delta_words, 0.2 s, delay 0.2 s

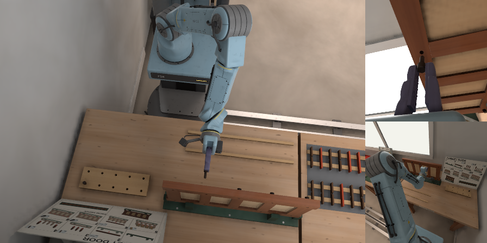R 57 1039 302, -14 3 -99, 0 100 3, 11. Base. Camera 1287, -2 91 41, 100 2 0

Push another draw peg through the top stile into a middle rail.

R right 5 up 3 near 20 tipnear 2 ccw 1 tipleft 1 close 11 B500500500
